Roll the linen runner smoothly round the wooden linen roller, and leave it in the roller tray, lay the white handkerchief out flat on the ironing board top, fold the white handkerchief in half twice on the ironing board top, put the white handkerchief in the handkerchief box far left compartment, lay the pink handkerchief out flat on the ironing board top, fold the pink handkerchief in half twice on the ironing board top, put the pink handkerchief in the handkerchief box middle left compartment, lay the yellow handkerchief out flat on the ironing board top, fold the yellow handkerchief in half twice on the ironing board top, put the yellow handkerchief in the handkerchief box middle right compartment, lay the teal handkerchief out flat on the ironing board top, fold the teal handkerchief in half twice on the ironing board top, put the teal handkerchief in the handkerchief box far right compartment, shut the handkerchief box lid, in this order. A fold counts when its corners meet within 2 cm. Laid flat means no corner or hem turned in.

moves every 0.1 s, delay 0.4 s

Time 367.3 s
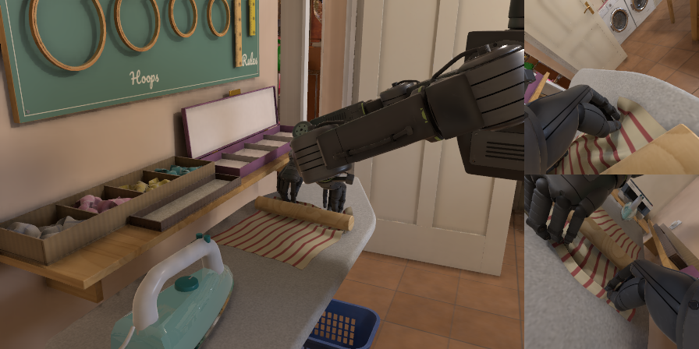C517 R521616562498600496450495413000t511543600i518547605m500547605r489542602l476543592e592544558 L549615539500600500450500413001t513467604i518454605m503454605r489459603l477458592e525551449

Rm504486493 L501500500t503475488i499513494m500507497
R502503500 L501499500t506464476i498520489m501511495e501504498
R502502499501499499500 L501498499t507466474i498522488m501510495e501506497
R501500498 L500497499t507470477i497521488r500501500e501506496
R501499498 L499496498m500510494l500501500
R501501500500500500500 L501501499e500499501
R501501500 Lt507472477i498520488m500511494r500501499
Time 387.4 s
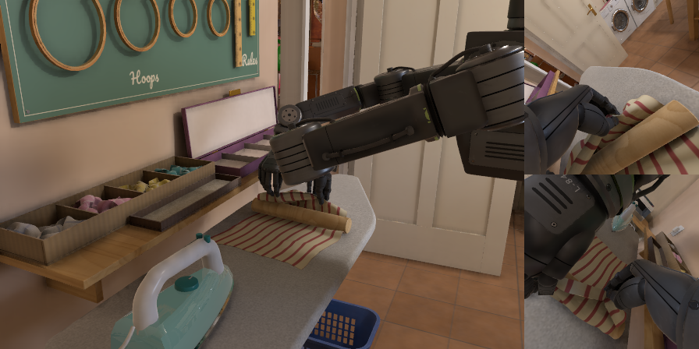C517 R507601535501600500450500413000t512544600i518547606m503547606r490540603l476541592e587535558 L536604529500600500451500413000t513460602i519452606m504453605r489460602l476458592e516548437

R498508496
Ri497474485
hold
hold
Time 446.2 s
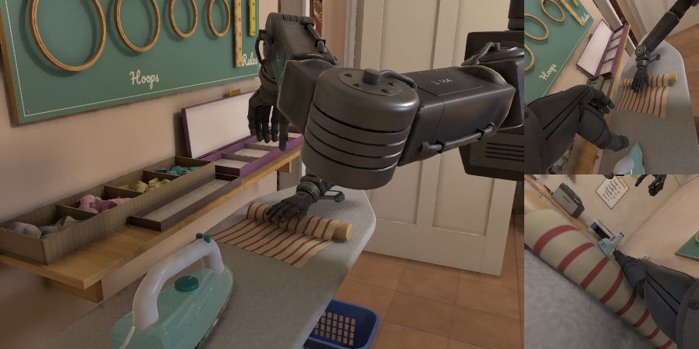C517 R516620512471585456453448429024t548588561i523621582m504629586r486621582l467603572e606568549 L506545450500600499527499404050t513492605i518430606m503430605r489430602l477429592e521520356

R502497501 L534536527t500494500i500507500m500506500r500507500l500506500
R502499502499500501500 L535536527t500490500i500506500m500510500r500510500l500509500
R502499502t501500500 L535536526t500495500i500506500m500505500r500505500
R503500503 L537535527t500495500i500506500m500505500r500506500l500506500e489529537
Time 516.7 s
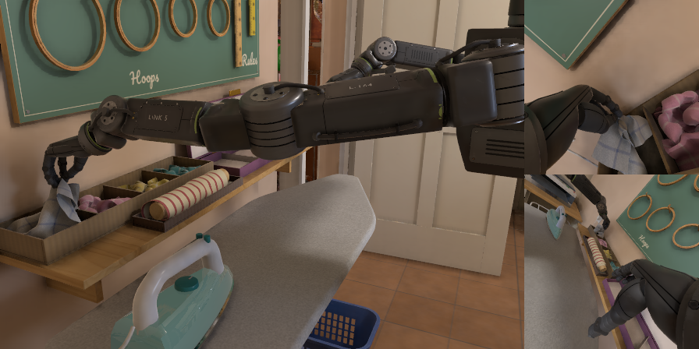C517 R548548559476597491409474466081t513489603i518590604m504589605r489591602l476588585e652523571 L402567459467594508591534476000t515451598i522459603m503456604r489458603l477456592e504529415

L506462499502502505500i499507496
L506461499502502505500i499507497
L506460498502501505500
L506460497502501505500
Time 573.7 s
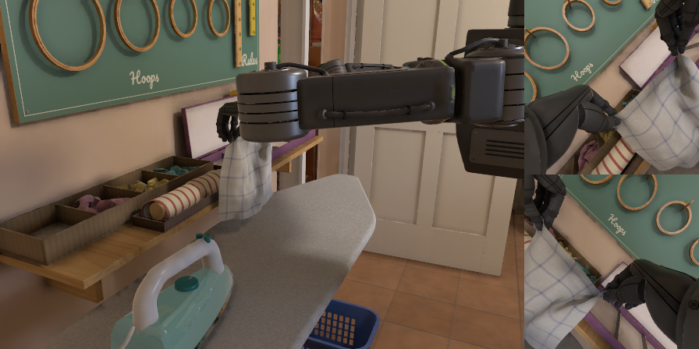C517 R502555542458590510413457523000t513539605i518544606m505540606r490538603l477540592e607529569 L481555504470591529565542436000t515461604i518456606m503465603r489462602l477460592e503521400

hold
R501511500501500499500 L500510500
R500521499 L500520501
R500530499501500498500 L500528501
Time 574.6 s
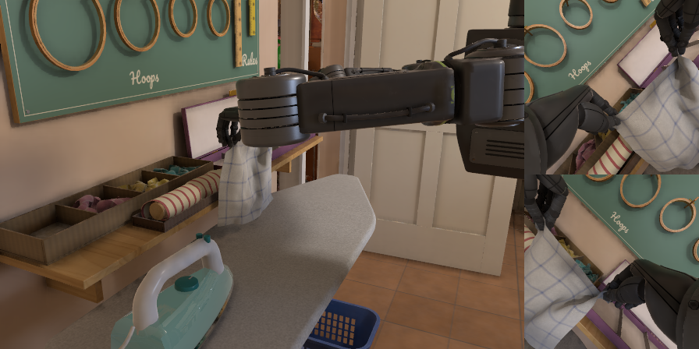C517 R502559542459591510412458523000t513539605i518544606m505540606r490538603l477540592e607531569 L481559504470591529565542436000t515461604i518456606m503465603r489462602l477460592e503523400

R514522493 L515522491e502511494
R517521491 L517521489e503510493
R520521490 L518520489e503510493
R521520490 L519520489e503511493
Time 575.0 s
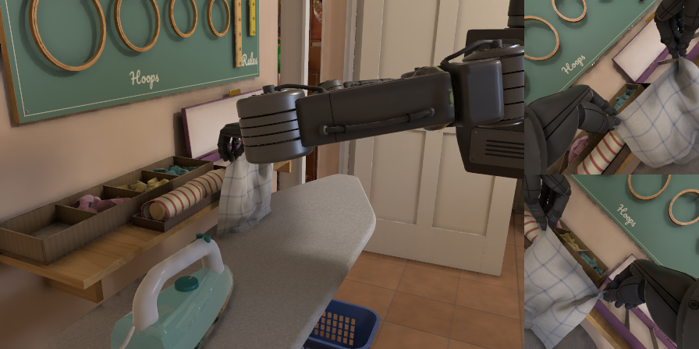C517 R503568541460591511412458523000t513539605i518544606m505540606r490538603l477540592e608536568 L482568504470591530565542437000t515461604i518456606m503465603r489462602l477460592e504529401

R521521490 L519521489
R520521490 L518520489
R518521490 L517521489
R518521490 L517521489500501500500
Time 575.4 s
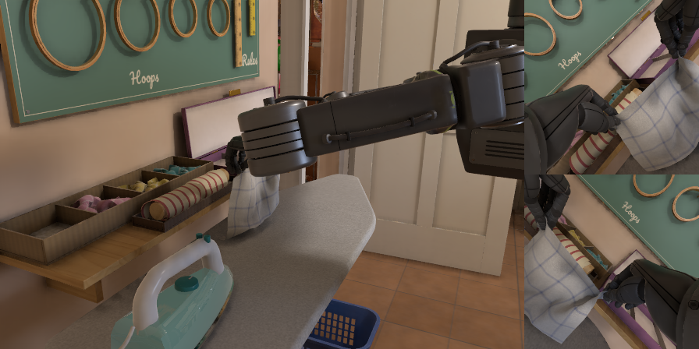C517 R507574539459591511412458523000t513539605i518544606m505540606r490538603l477540592e610539568 L486574501470591530565542437000t515461604i518456606m503465603r489462602l477460592e504532399

R518521490 L517521489
R519521489500499500500 L517521488500502500500
R519521489 L517521488
R519521490500498500500 L517521488500502500500
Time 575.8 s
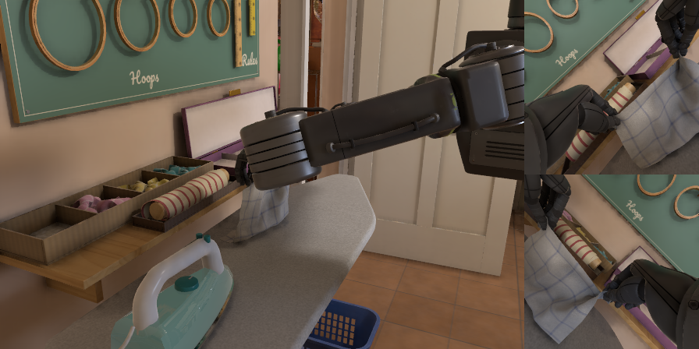C517 R513581536459591511412458523000t513539605i518544606m505540606r490538603l477540592e614543568 L492580498470591530565542437000t515461604i518456606m503465603r489462602l477460592e505536397

R518521491e510507498 L517521489e505510494
R518522491 L518521489500502500500
R518521491501499499500 L518521489
R519521491501498499500 L518520489
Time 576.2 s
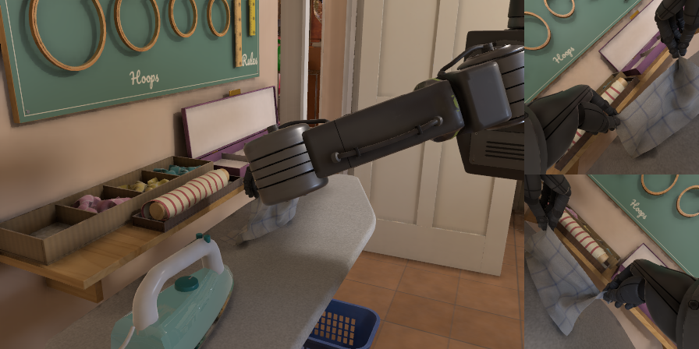C517 R518587532459591510412458522000t513539605i518544606m505540606r490538603l477540592e617546567 L497586495470591530564542436000t515461604i518456606m503465603r489462602l477460592e507541394

R519519491 L518519490500502500500
R520520491 L519520490
R520520491500499500500 L520520489
R521521490500499500500 L520521488500501500500
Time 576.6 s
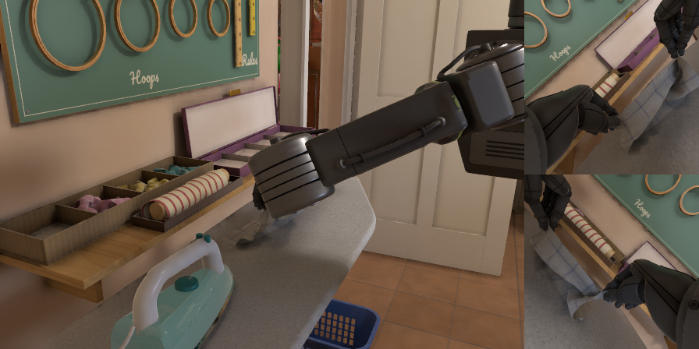C517 R523593529459591510412458521000t513539605i518544606m505540606r490538603l477540592e621549566 L502593492471591531563542435000t515461604i518456606m503465603r489462602l477460592e509544392

R522521489500498500500 L520521487500502500500e506510494
R523520489 L520520488
R523520489 L520520488500502500500
R522520489500499500500e511506497 L521520488500502500500
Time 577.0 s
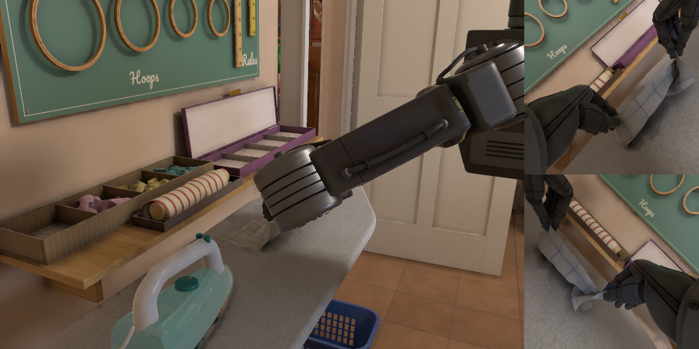C517 R529599526459591510411458519000t513539605i518544606m505539606r490538603l477540592e624552566 L507598489471590531562543434000t515461604i518456606m503465603r489462602l477460592e511548391

R522520488500498500500 L521520488
R522520488 L521520487500502500500
R523520488 L521519487
R523518489500499499500 L521519488500502500500
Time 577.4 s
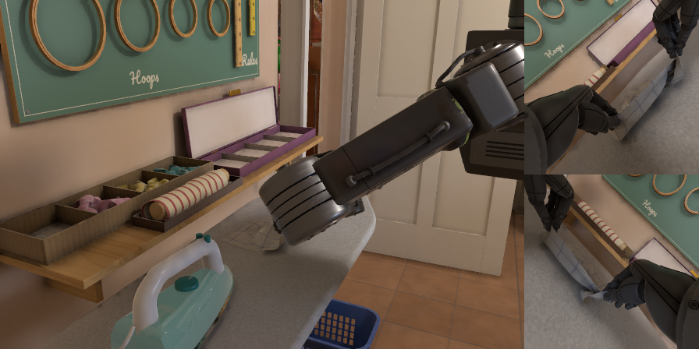C517 R535605523459591509411458518000t513539605i518544606m505540606r490538603l477540592e628555564 L513604486472590532561543433000t515461604i518456606m503465603r489462602l477460592e513552389

R518514492 L516514491
hold
R505504498501499500500
hold
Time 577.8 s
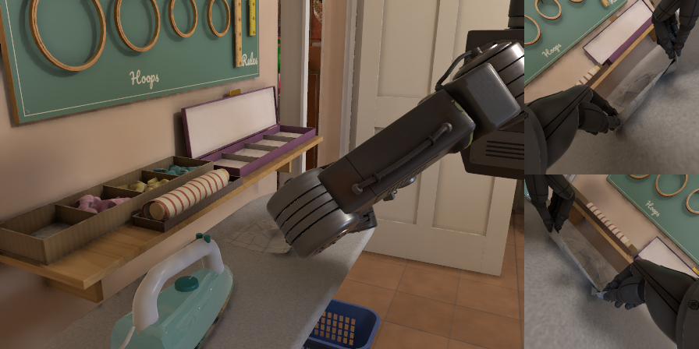C517 R542611519459591508411458516000t513539605i518544606m505540606r490538603l477540592e633557563 L520611482472590533559543432000t515461604i518456606m503465603r489462602l477460592e516556387

hold
hold
R500499501500494498500
R499496501501487496500
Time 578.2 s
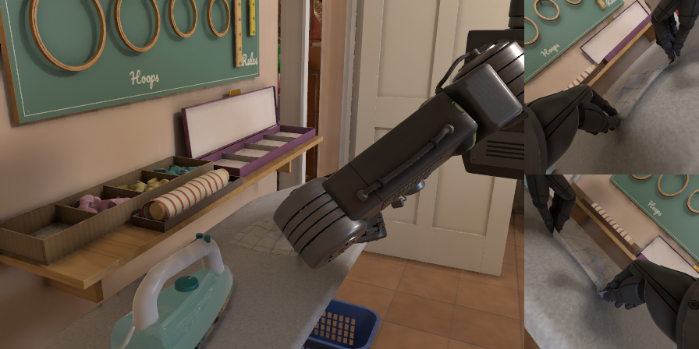C517 R546613517459591507410458516000t513539605i518544606m505540606r490538603l477540592e634558562 L524613481473590533559543431000t514461604i518456606m503465603r489462602l477460592e517558386

R498494501501482494500
R498493501501479493500
R498493501501478493500
R497492501501478493500
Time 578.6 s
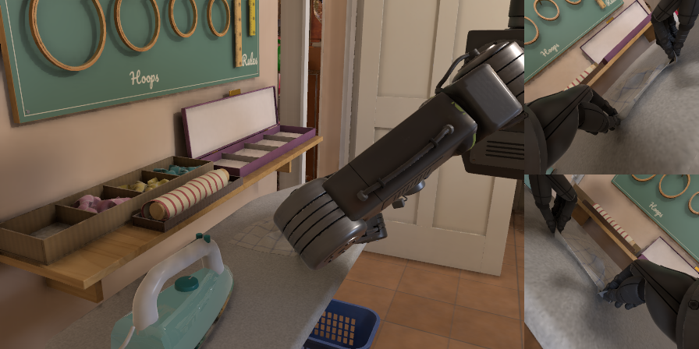C517 R546613517459591507410459513000t513539605i518544606m505540606r490538603l477540592e634558562 L524613480473590533559543431000t514461604i518456606m503465603r489462602l477460592e517558386

R497492501501478493500
R498493500501478493500e485468513
R499494500501478493500
R499495501501477493500
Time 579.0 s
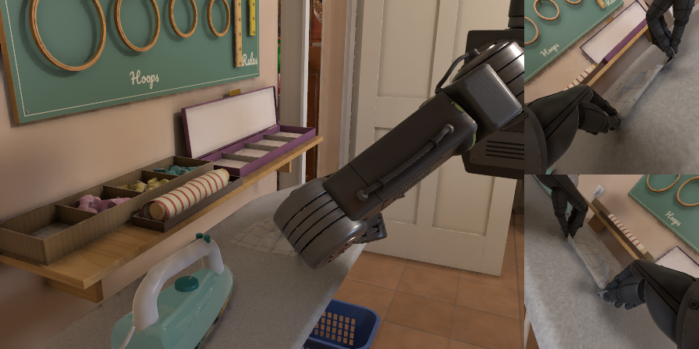C517 R545612517465594500407465493000t513539605i518544606m505539606r490538603l477540592e634551566 L523613480473590533559543431000t514461604i518456606m503465603r489462602l477460592e517558386

R499496501501477493500
R499497500501478493500
R499497500502478494500
R499498500504478496500
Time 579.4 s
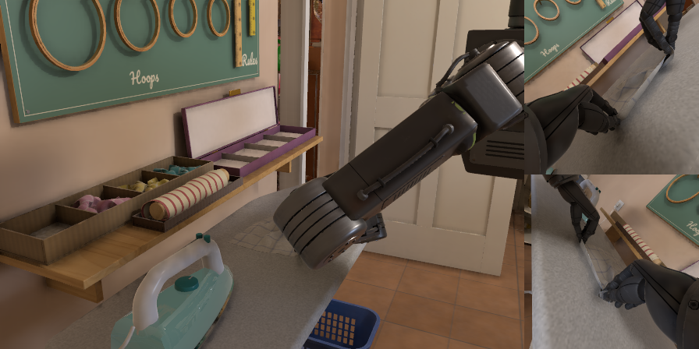C517 R545610517473596494408472471000t513538605i518544606m505539605r490538603l477540592e630543570 L523613480473590533559543431000t514461604i518456606m503465603r489462602l477460592e517558386

R500499501506478497500
R500500501507478498500
R501500501507478498500
R501500500507478498500
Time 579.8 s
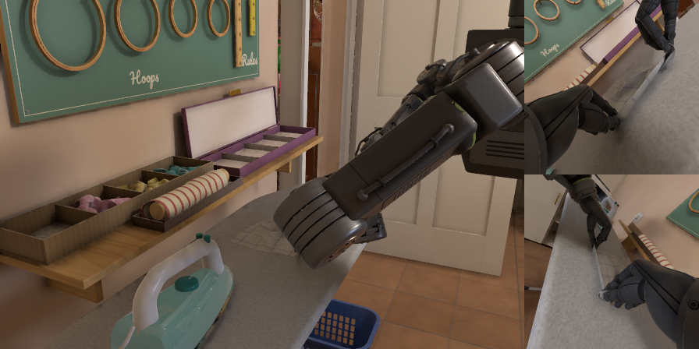C517 R545609516481598490416479450000t513538605i518544606m505539606r490538603l477540592e622532572 L523613480473590533559543431000t514461604i518456606m503465603r489462602l477460592e517558386

R501500501507478498500
R501499500507478498500e469474487
R501500501507478498500e475482488
R502501500507477497500e480488490
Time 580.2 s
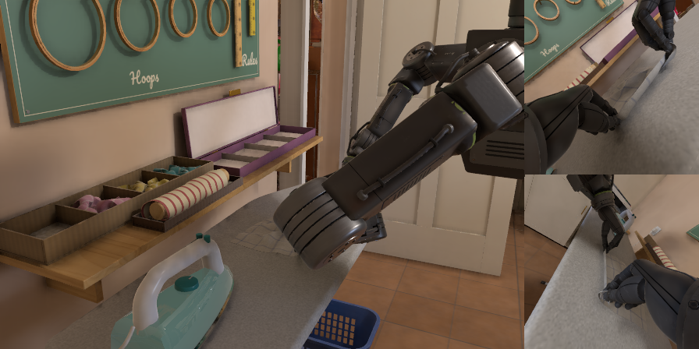C517 R545609516485599492430484430000t513539605i518544606m505539606r490538603l477540592e610520571 L523613480473590533559543431000t514461604i518456606m503465603r489462602l477460592e517558386

R502502501508477497500e481491490
R502501501508478497500
R502501500508478498500
R502500500507478498500e485494491
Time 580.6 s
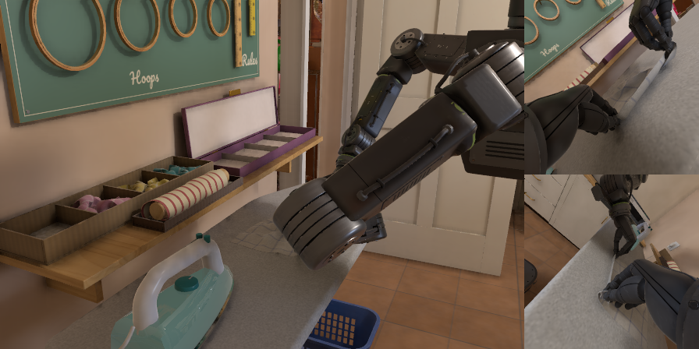C517 R545608517488599496448490415000t513539605i518544606m505539605r490538603l477540592e600512568 L523613480473591533559543431000t514461604i518456606m503465603r489462602l477460592e517558386

R502500500507478498500e487497492
R502500500506478499500e490500494
R502501500506477500500e491502495
R503502499506477502500e494504497
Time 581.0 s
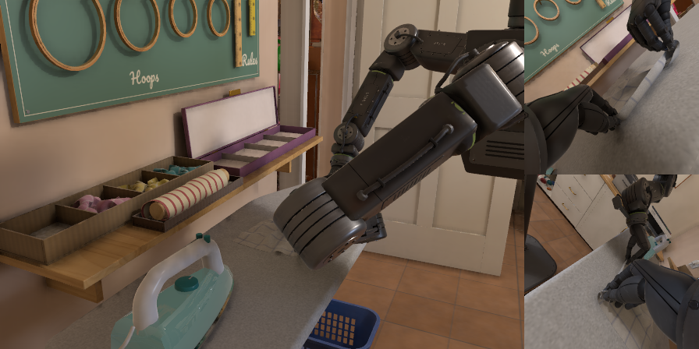C517 R545609517491600502472499404000t513539605i518544606m505539605r490538603l477540592e594508564 L523613480473591533559543431000t514461604i518456606m503465603r489462602l477460592e517558386

R503503500506476503500e497507499
R503504500506476504500e499508500
R503505501506476505500e500511501
R503506501506477505500e500512501
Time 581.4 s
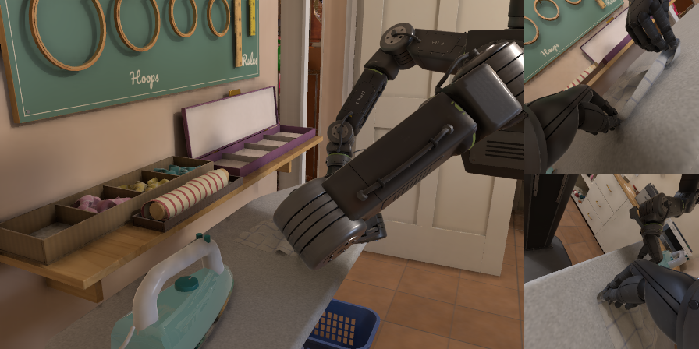C517 R546609517491599505492505400000t513539605i518544606m505539605r490538603l477540592e591508563 L523613480473590533559543431000t514461604i518456606m503465603r489462602l477460592e517558386

R503506502506477505500e502512502
R504507501506477505500e501513501 Le498498502
R504508502506476505500e502513502
R505508501506476504500e500513501
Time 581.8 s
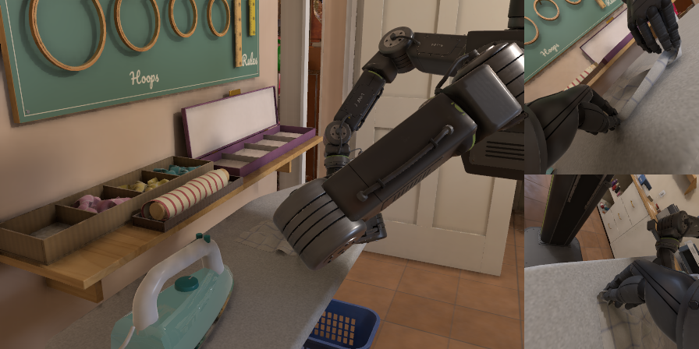C517 R546610518485598508517511402000t513539605i518544606m505539605r490538603l477540592e591511562 L523613480473591533559543431000t514461604i518456606m503465603r489462602l477460592e517558386

R504509502506476504500e501514501 Le500499501
R504508502505478504500e502514501
R503506501504484503500e502510501
R502505501502490502500e500506500
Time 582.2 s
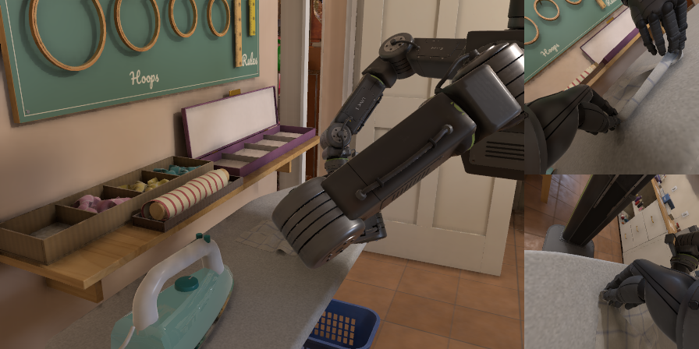C517 R547612518478597510540518410000t513539605i518545606m505539605r490538603l477540592e591514563 L523613480473590533559543431000t514461604i518456606m503465603r489462602l477460592e517557386

Re500502500
hold
hold
hold
